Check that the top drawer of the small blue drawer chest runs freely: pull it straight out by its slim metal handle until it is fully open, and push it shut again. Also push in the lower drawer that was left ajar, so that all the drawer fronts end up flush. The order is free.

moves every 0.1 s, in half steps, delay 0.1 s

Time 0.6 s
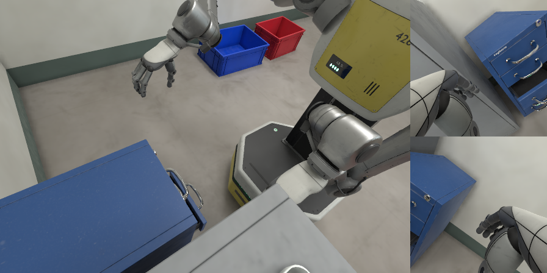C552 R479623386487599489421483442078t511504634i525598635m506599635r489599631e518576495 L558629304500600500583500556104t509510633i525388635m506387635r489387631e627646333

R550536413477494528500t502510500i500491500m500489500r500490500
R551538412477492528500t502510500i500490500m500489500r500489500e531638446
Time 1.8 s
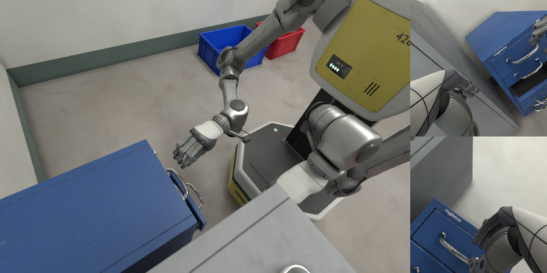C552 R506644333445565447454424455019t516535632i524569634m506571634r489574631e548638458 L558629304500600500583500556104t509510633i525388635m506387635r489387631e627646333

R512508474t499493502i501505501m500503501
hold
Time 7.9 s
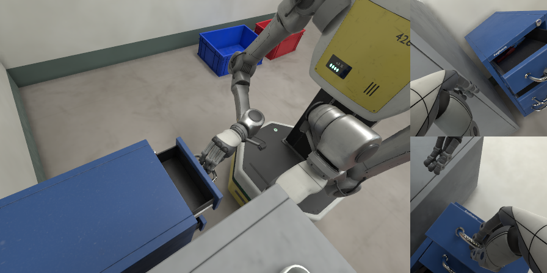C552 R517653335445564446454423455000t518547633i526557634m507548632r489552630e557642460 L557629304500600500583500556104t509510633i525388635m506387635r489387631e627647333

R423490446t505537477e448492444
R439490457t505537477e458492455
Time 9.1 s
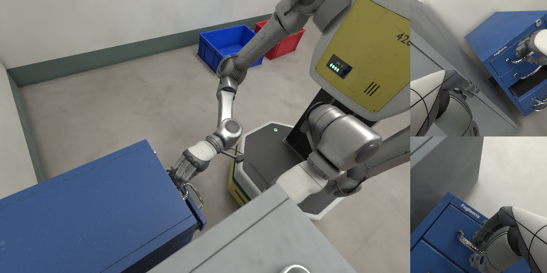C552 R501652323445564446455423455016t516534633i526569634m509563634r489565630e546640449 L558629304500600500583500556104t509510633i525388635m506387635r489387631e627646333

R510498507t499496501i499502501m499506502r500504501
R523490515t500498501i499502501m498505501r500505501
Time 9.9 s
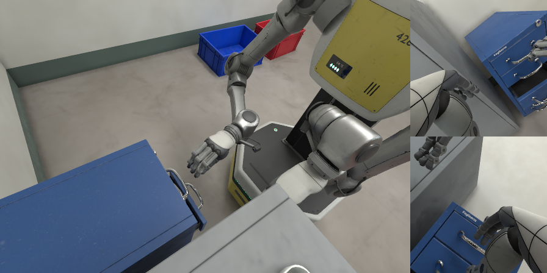C552 R520653336445564446455423455054t513516634i525588636m507585635r489585631e558641462 L558629304500600500583500556104t509510633i525388635m506387635r489387631e627647333

R557580538i500507500m500508500r500508500e535502530
R538594525t500497500i500502500e520500513
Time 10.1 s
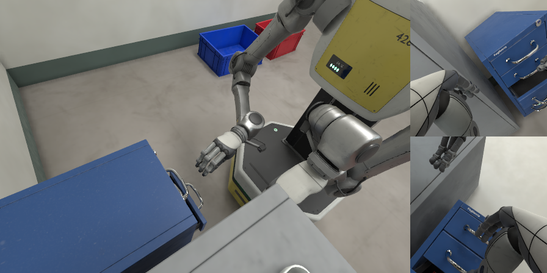C552 R526661341445564446455423455067t512510634i525594636m507591635r489591631e562642466 L558629304500600500583500556104t509510633i525388635m506387635r489387631e627647333

R522604514i500499500e506502494
R508606506e494504479
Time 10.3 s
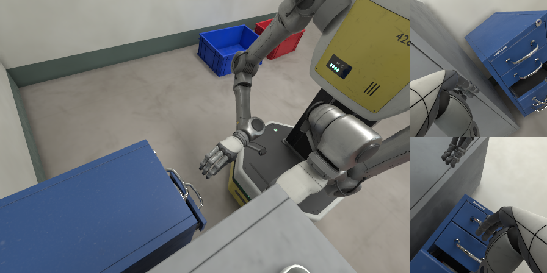C552 R528672342445564446455423455068t512509634i525594636m507593635r489593631e563642466 L558629304500600500583500556104t509510633i525388635m506387635r489387631e627646333

R500608500501500498500i500499500e489508469
R496606495e487510458
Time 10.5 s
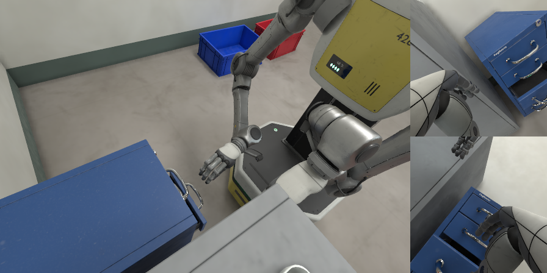C552 R528684342445564446455423455068t512509634i525593636m507593635r489593631e562643462 L558629304500600500583500556104t509510633i525388635m506387635r489387631e627646333

R488592489
R475570483
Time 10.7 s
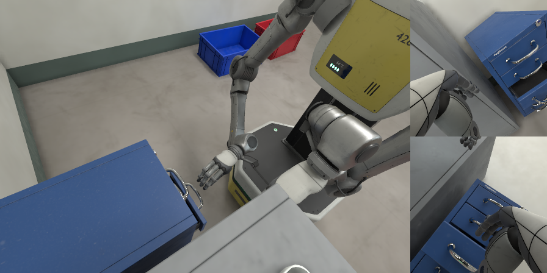C552 R527694341445563446455423456068t512509634i525593636m507593635r489593631e561644457 L558629304500600500583500556104t509510633i525388635m506387635r489387631e627646333

R467546478
R463526476
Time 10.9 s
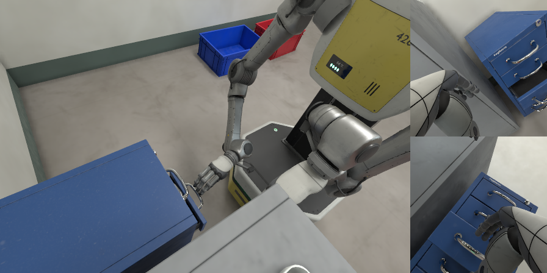C552 R524700339445564446455423455068t512509634i525593636m507593635r489593631e559644452 L558629304500600500583500556104t509510633i525388635m506387635r489387631e627646333

R462510475
R462502475
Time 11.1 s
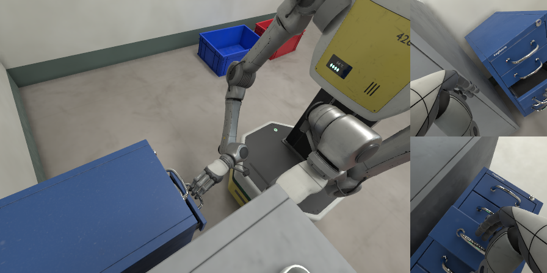C552 R520701336445564446454423455068t512509634i525593636m507593635r489593631e556644449 L558629304500600500583500556104t509510633i525388635m506387635r489387631e627646333

R457500471
R445500464
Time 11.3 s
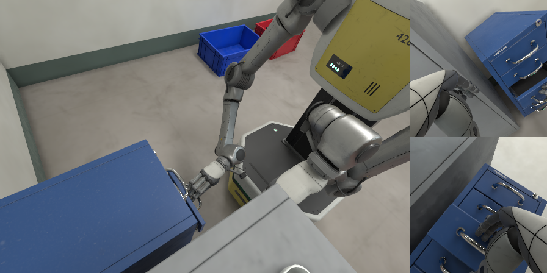C552 R516701333445564446454423455067t512509634i525593636m507592635r489592631e554644445 L558629304500600500583500556104t509510633i525388635m506387635r489387631e627646333

R442498461
R447496465
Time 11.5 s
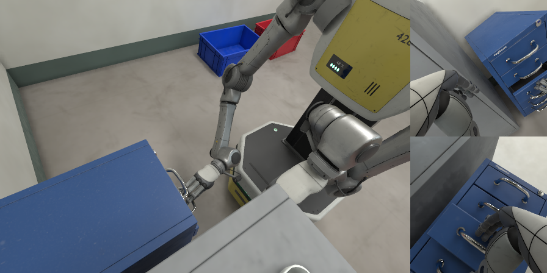C552 R510702329445564446454423455067t512509634i525593636m507592635r489592631e551643441 L558629304500600500583500556104t509510633i525388635m506387635r489387631e627646333

R457496471r500502500
R468496479
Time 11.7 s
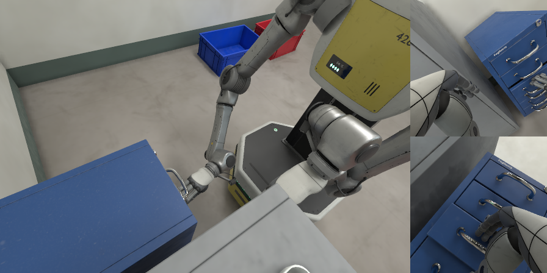C552 R505702326445564446454423455067t512509634i525593636m507592635r489592631e549642437 L558629304500600500583500556104t509510633i525388635m506387635r489387631e627646333

R482498488
hold
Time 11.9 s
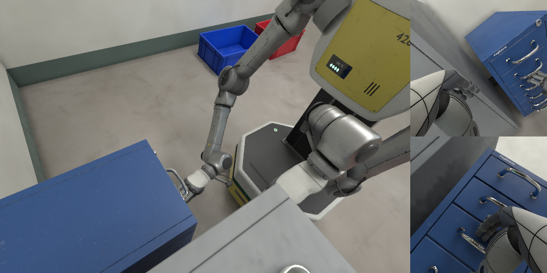C552 R503701324445564446454423455067t512509634i525593636m507592635r489593631e547642435 L558629304500600500583500556104t509510633i525388635m506387635r489387631e627646333

Rr500501501
hold
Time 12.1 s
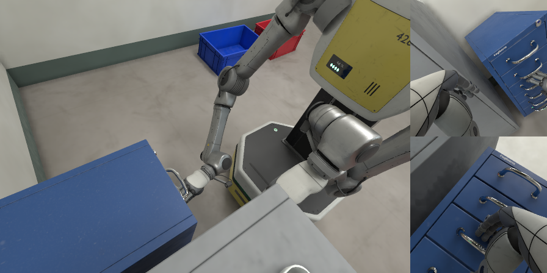C552 R503701324445564446454423455067t512509634i525593636m507592635r489592631e547642435 L558629304500600500583500556104t509510633i525388635m506387635r489387631e627646333

hold
R510494507
R525488517t500498500i500502500m499504501r499505500
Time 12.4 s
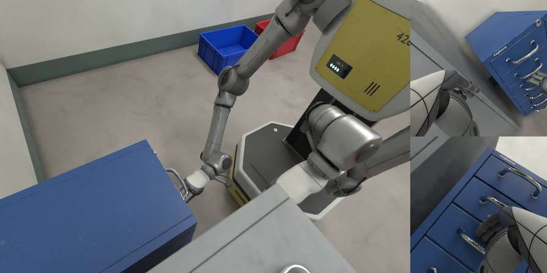C552 R503701325445564446454423455067t512509634i525593636m507592635r489592632e548642436 L558629304500600500583500556104t509510633i525388635m506387635r489387631e627646333

R543482529t499494500i500505500m500507500r500507500
R556474539t499491500i500509500m500509500r500509500
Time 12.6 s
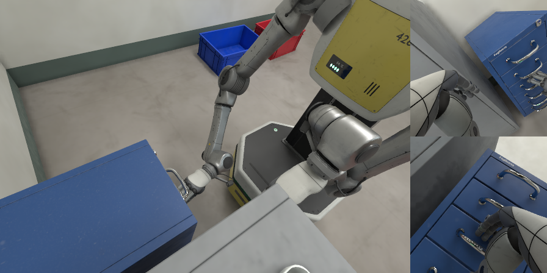C552 R506700327446564446454423455070t512508634i525594636m506595636r488595632e550642440 L558629304500600500583500556104t509510633i525388635m506387635r489387631e627646333

R563464546t498490500i500510500m500509500r500509500
R561458553t499492500i500508500m500507500r500507499
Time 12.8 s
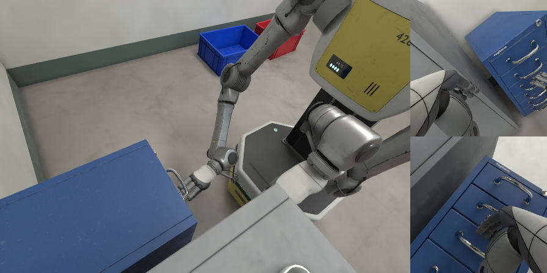C552 R512697331446565446454424455083t511502634i525601636m506601636r489602632e553643448 L558629304500600500583500556104t509510633i525388635m506387635r489387631e627646333

R554456553
R546458547i500501500
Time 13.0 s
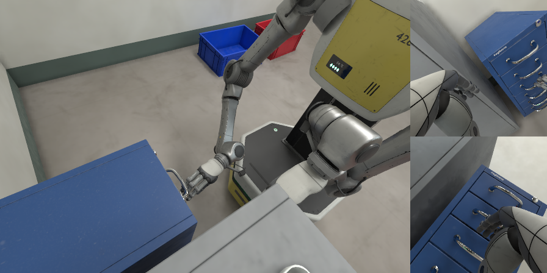C552 R518693337446565447454424454093t510496634i525606636m506605636r489606631e557643456 L558629304500600500583500556104t509510633i525388635m506387635r489387631e627646333

R532466535
R521478523
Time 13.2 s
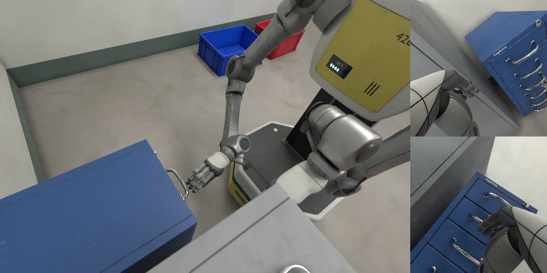C552 R522688341446565446454424455094t510496634i525606636m506606636r489607631e559642461 L558629304500600500583500556104t509510633i525388635m506387635r489387631e627646333

R512488511
R507496504
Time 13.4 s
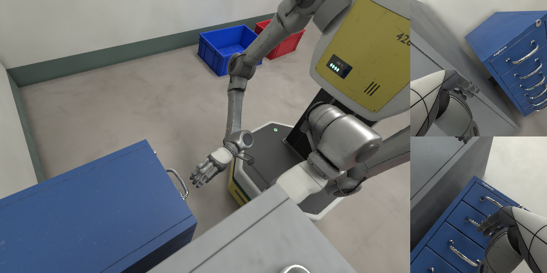C552 R524687344446565446454424455094t510496634i525606636m506606636r489607631e559642463 L558629304500600500583500556104t509510633i525388635m506387635r489387631e627646333

hold
hold
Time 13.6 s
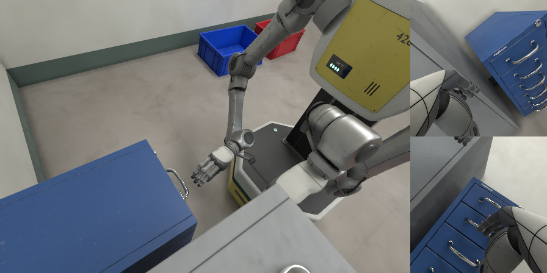C552 R524686344446564446454424455094t510496634i525606636m506606636r489607631e560642463 L558629304500600500583500556104t509510633i525388635m506387635r489387631e627646333

hold
hold
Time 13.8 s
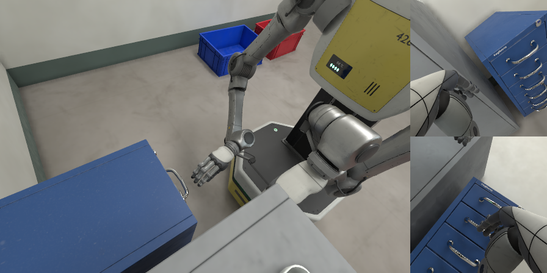C552 R524687344446564446454423455094t510496634i525606636m506606636r489607631e559642463 L558629304500600500583500556104t509510633i525388635m506387635r489387631e627646333

hold
hold
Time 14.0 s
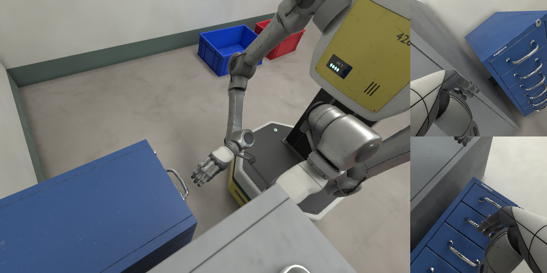C552 R524687344446564446454423455094t510496634i525606636m506606636r489607631e559642463 L558629304500600500583500556104t509510633i525388635m506387635r489387631e627646333

hold
hold
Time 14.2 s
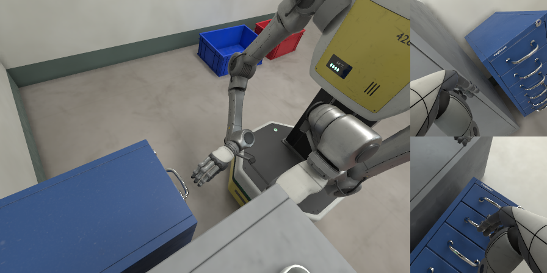C552 R524687344446564446454423455094t510496634i525606636m506606636r489607631e559642463 L558629304500600500583500556104t509510633i525388635m506387635r489387631e627646333

hold
hold
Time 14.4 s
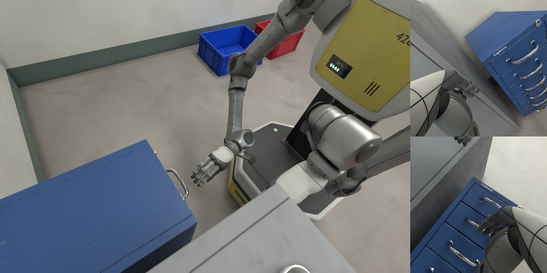C552 R524687344446564446454423455094t510496634i525606636m506606636r489607631e559642463 L558629304500600500583500556104t509510633i525388635m506387635r489387631e627646333

done
